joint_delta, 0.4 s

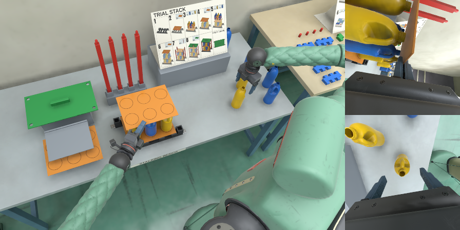R joints 96 96 -109 134 -100 80 139, 458 -505 906, 0 0 -100, -98 18 0, 90. L joints 64 58 -94 123 61 13 92, 635 43 943, 34 -94 -1, 0 0 100, 2. Torso joints 671. Base. Camera 149 414 1997, 34 -40 -85, -71 -70 4

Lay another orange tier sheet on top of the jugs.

L497498497496497504499498 B500500500
